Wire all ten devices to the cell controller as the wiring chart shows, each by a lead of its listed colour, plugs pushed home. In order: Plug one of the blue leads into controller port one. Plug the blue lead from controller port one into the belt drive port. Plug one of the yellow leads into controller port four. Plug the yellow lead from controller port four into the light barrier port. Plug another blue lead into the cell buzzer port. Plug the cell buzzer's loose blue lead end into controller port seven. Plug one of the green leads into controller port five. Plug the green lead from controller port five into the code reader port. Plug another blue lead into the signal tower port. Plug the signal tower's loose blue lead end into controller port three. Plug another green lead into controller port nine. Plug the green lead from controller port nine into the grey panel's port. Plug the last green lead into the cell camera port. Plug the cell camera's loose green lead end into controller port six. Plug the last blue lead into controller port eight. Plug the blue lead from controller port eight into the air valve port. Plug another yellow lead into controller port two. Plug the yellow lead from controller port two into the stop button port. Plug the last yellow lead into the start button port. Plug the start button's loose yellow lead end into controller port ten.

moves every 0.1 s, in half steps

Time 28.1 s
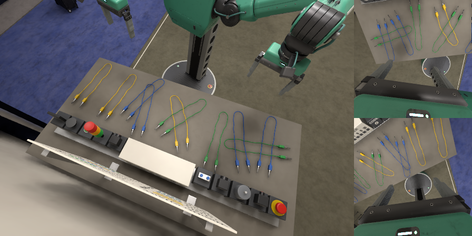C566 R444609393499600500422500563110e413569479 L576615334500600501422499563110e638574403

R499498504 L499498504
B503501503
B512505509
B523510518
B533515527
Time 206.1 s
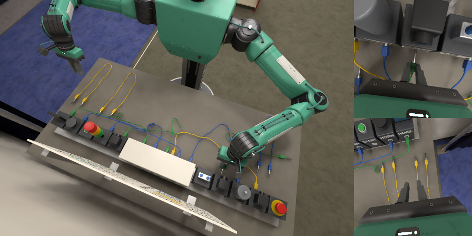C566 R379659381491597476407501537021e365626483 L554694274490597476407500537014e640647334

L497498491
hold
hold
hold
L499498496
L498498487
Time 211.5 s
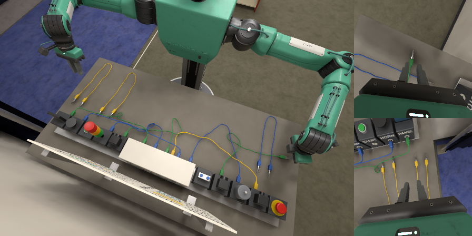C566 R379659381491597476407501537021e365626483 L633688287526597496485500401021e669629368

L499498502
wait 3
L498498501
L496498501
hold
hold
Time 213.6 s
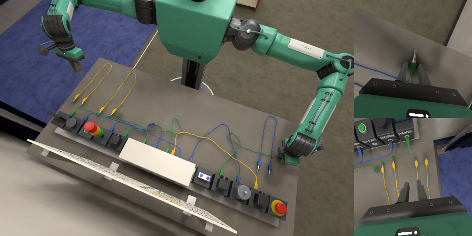C566 R379659381491597476407501537021e365626483 L634704288526597496482500402028e668631368

hold
hold
hold
L499498502500502500472
hold
hold
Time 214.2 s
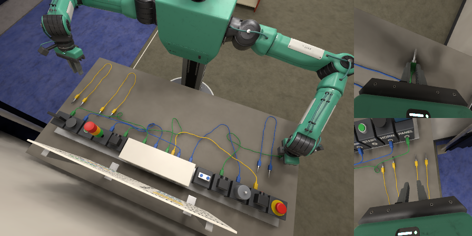C566 R379659381491597476407501537021e365626483 L634704288526597496482500402014e668631368

hold
L502492501
L502480501
L502454501499500502500
L501426502
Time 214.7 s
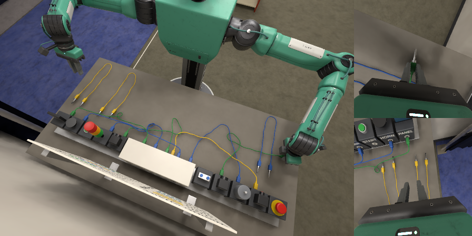C566 R379659381491597476407501537021e365626483 L634700287525597495481500402014e669630368

L493414504500502500500
L477416508500508500500
L453434509500516500500
L427460513500526500500
L405482517501532498500
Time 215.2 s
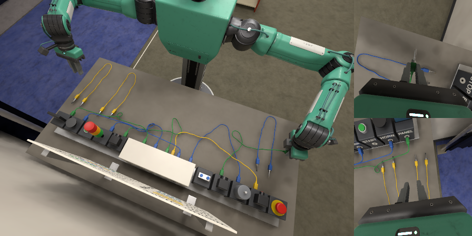C566 R379659381491597476407501537021e365626483 L624681289524597492470500405014e668629367

L393494522501536498500e479520458
L387500522500540500500e473522452
L387500520499540502500e468522448
L387502520502538501500
L387500520500538500500
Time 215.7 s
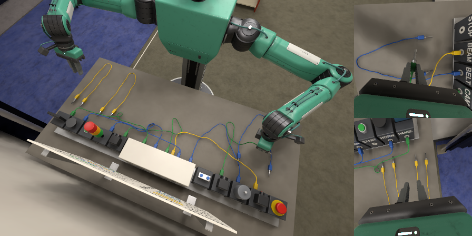C566 R379659381491597476407501537021e365626483 L594681294521597484438500421014e660636354

L387502520500540500500
L387500522499540502500
L387500522499540502500e438526437
L389500520500538500500e428520434
L387500520500540500500
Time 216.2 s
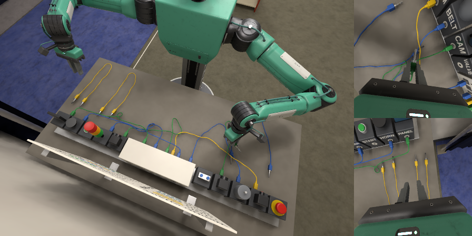C566 R379659381491597476407500537021e365626483 L563681300513597477414500449014e644643337

L387500520500540500500
L387502522500538500500
L387500522499538502500e416502447
L387500520499540502500e415486451
L389498520500540500500e409494455
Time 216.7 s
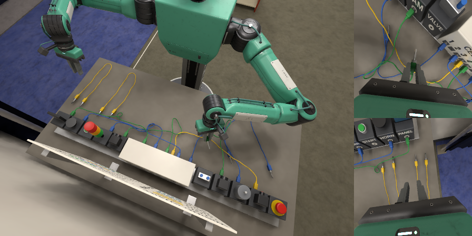C566 R379659381491597476407501537021e365626483 L532682305504596474401500484014e621645322

L389500520502540501500e409502462
L387500520501540502500
L389500520499538502500
L391500521499538502500
L397506514499536502500
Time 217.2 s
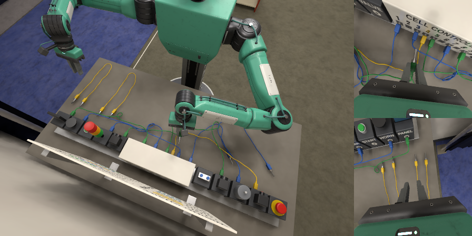C566 R379660381491597476407501537021e365626483 L501682310495597475402500521014e595647314

L413516503499530502500
L438528489499520502500
L463540478499510502500e468512501
L480540475
L491530481
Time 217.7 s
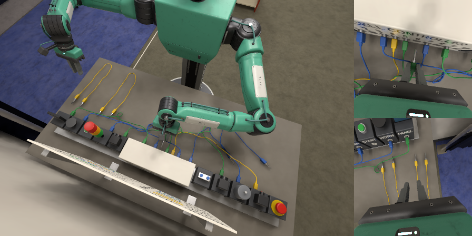C566 R379660381491597476407501537021e365626483 L485691307490597476407500537014e583650313

L499516489
L501504496498500499500
hold
hold
hold
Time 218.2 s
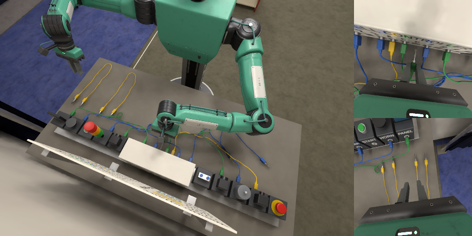C566 R378660381491597476407501537021e365626483 L485693306491597476407500537014e583651313

hold
L504500501
L506500502
hold
hold
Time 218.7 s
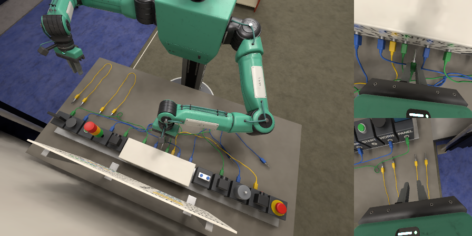C566 R378660381491597476407501537021e365626483 L485693306491597476407500536014e583651313

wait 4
L503500497502502501500
L500500492
L500500487
L496500484
L495500482
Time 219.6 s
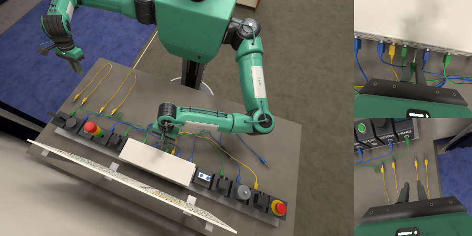C566 R379660381491597476407501537021e365626483 L484693303490597477407500537014e583651313

L496498484
L499498491
hold
hold
hold
L500500494
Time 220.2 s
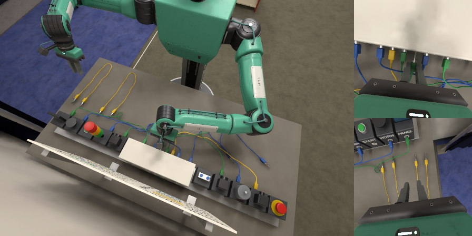C566 R379660381491597476407501537021e365626483 L483693301490597476407500537014e582650313

L496500484
L496498480
L494500477
L494500477
L493498475
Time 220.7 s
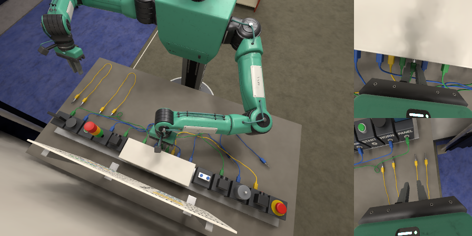C566 R379659381491597476407501537021e365626483 L482693298491597478407500538014e580650313

L490498470
L491498468
L492498477
hold
L499498489495500503500
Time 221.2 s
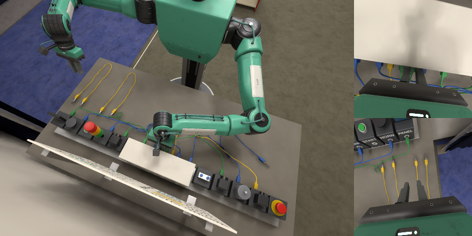C566 R379659381491597476407501537021e365626483 L481693295491597478407500538014e579650313

L502498494
L501498496
hold
hold
hold
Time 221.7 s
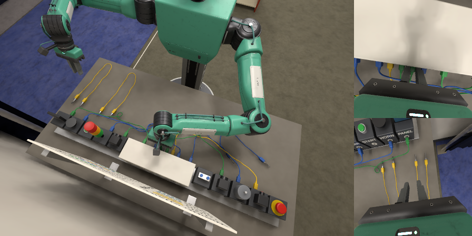C566 R378660381491597476407501537021e365626483 L481693295491597477407500538014e579650313

L502498501500500500500
hold
hold
hold
L502498501500500500510
L502498501500500500507
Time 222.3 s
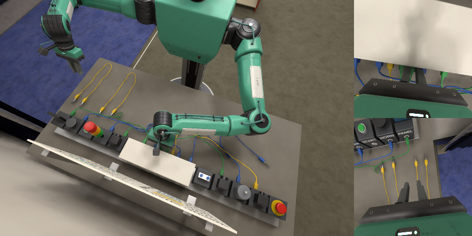C566 R378660381491597476407501537021e365626483 L481693295491597477407500538015e579650313

hold
hold
hold
L502492501498500501500
L502482501
L505464504
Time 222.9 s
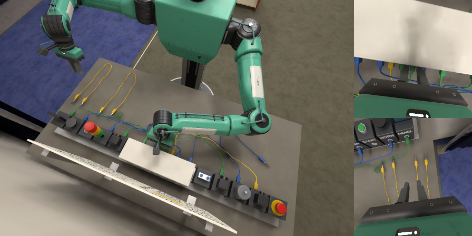C566 R379660381491597476407501537021e365626483 L481691295491597476407500538021e579649313

L508448509499500502500
L520444510499496502500
L537450507500492500500
L569466500500484500500
L600482493500474500500e582492506
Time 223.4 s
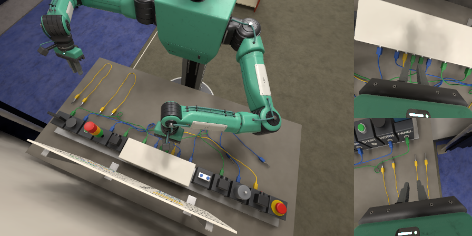C566 R378660381491597476407501537021e365626483 L492679296492597475404500529021e586645312

L620496491500468500500e598496513
L631500488500466500500e606500522
L636502487502466501500e606502530
L636504487502466501500e608498537
L636504485501464498500
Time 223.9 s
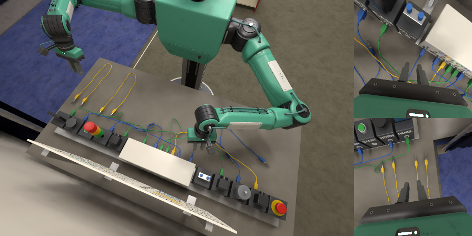C566 R379660381491597476407501537021e365626483 L527680292500597474400499497021e615644319

L634504485501464498500
L636504485500464500500
L636504487500466500500
L636502487501466498500
L632502486501466498500e583474565
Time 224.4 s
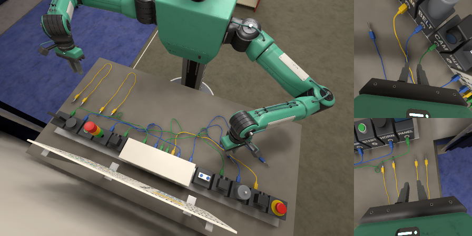C566 R379659381491597476407501537021e365626483 L564681288509597476406500465021e642642335

L632502486500464500500
L634502487500464500500
L631504488500466500500
L625508488500468500500
L601514491500474500500
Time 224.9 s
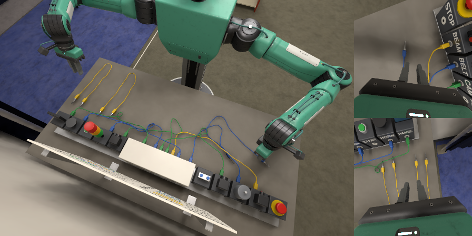C566 R379659381491597476407501537021e365626483 L599683284516597480422500438021e660635354

L573522493501480498500
L543522496499488498500
L517518499
L504510501
L499504502500500500500
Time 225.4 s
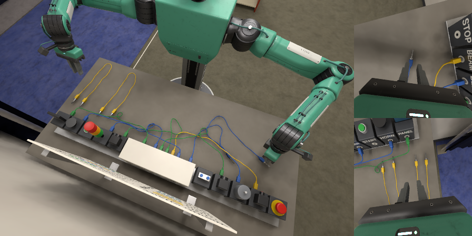C566 R379659381491597476407501537021e365626483 L606688283518597481427500432021e663633359

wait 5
L499498504
hold
L499498502
hold
hold
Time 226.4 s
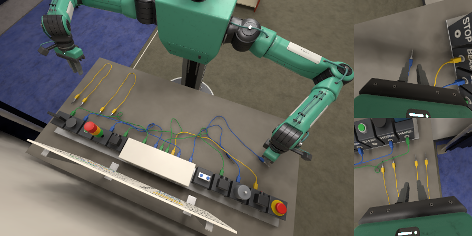C566 R379659381491597476407501537021e365626483 L606688283518597481427500432021e663634359

hold
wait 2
L501508504500500500507
L502520507
L504540507500502500500
L505554506500504500500
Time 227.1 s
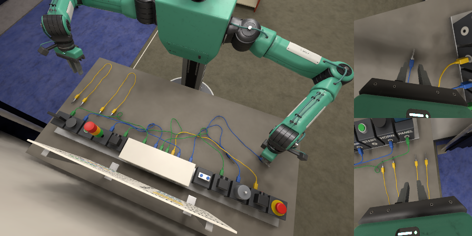C566 R379659381491597476407501537021e365626483 L606695284518597481426500433028e664634359

L505554504
L503546503
L501530502
L499516502
L499506502
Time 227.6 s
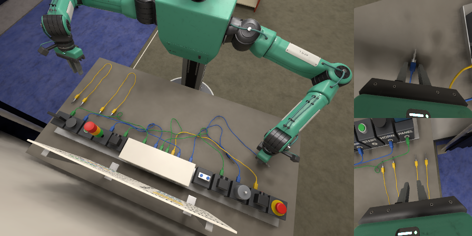C566 R379659381491597476407501537021e365626483 L607704284517597481425500433028e663636359

hold
hold
L501498502500500500472
hold
hold
hold
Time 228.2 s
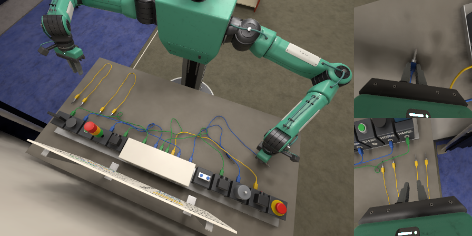C566 R379659381491597476407501537021e365626483 L607704284517597481425500433014e663636359

L500490500
L502478501
L502454501
L501426502
L492414506499502502500
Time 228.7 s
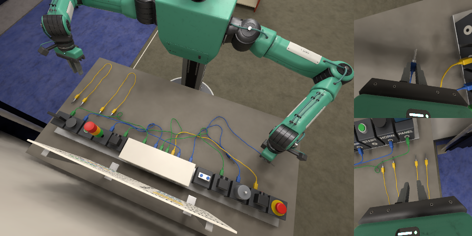C566 R379659381491597476407501537021e365626483 L607692284517597481425500434014e664634360

L477416508500506500500
L454436513500510500500
L425462519500518500500e478506464
L406484526500522500500e467510452
L393494528500526500500e457518443
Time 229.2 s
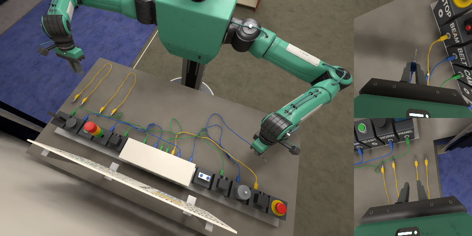C566 R379660381491597476407501537021e365626483 L589681289514597478416500445014e660634354

L388500530500528500500e450520439
L389502529500526500500e444522437
L388500530500526500500
L388500530500526500500
L386500530499528502500
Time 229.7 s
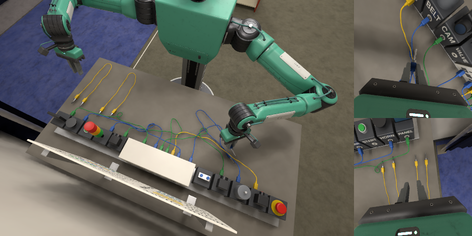C566 R379659381491597476407501537021e365626483 L558681297509597475405500468014e644641337

L389502529499528502500
L391502529500526500500
L389500529500526500500e410514445
L386500530500528500500e403512449
L388500530499528502500e400510457
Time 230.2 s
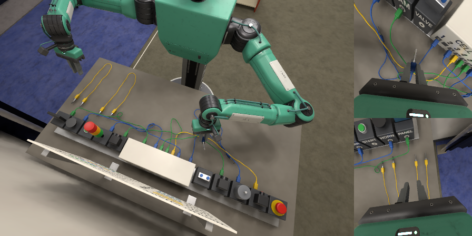C566 R379660381491597476407501537021e365626483 L527682305502597474400500493014e621645322

L390500531499528502500e400512463
L391500529499526502500e397508468
L391500529500526500500e397504473
L389500529500528500500e396502478
L389500529499528502500e398502485
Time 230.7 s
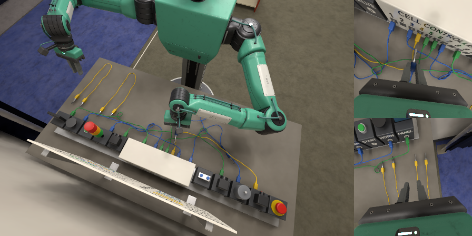C566 R378660381491597476407501537021e365626483 L496682312496597474402501519014e592647314

L391500529499526502500e398502492
L401504522499524502500e409502497
L415516510499520502500e426508502
L437530495499514502500e448512505
L462542482500508500500
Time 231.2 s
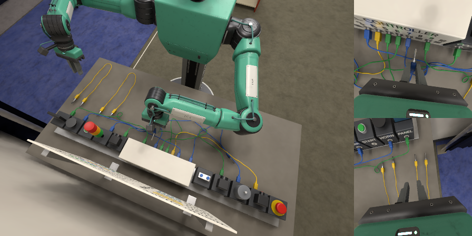C566 R378660381491597476407501537021e365626483 L473687315491597476407500536014e570648313

L480540475
L494528479
L499514489
L501504496
hold
hold
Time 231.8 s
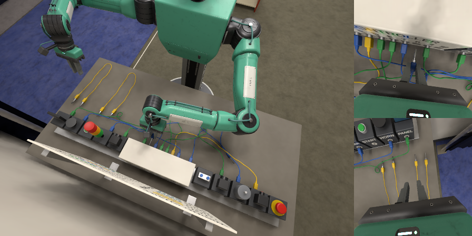C566 R378660381491597476407501537021e365626483 L471693311491597476407500537014e568651314

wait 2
L504498501
hold
L504500499
hold
L504498501
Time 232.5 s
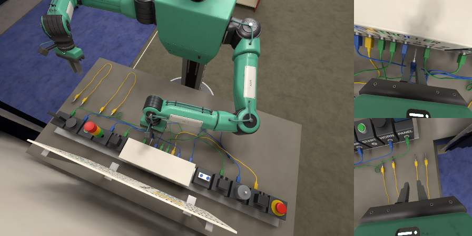C566 R378660381491597476407501537021e365626483 L471693311491597476407500537014e569651314

hold
hold
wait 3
L501502498
L498504493502502501500
L497502489
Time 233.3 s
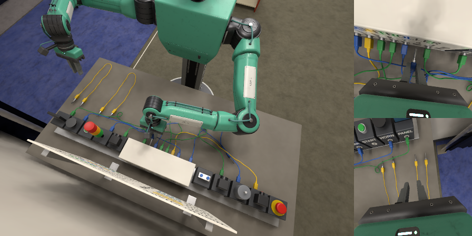C566 R379660381491597476407501537021e365626483 L471694310491597476407500537014e569651314

L496500484
L495498484
L495498484
hold
hold
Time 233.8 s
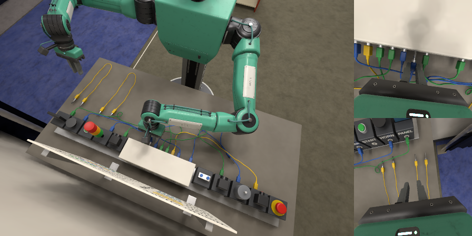C566 R379660381491597476407501537021e365626483 L469693307491597477407500538014e568651314

hold
hold
L499500491
L496500484
L495500482
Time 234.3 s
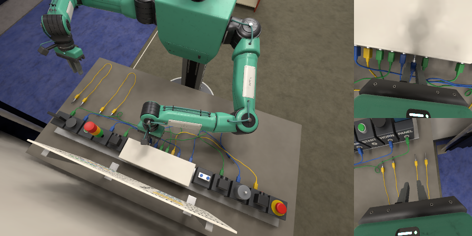C566 R379659381491597476407501537021e365626483 L469693305491597477407500538014e567651314

L494500479
L494500479
L493500475
L493500475
L494500479
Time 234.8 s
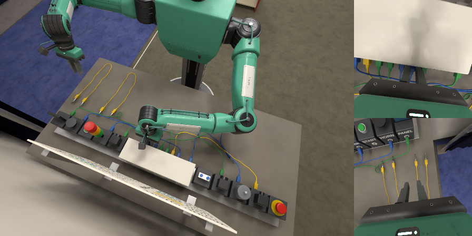C566 R379659381491597476407501537021e365626483 L467693301491597478407500538014e565650314

L495500482
hold
L498500487
L500500494
hold
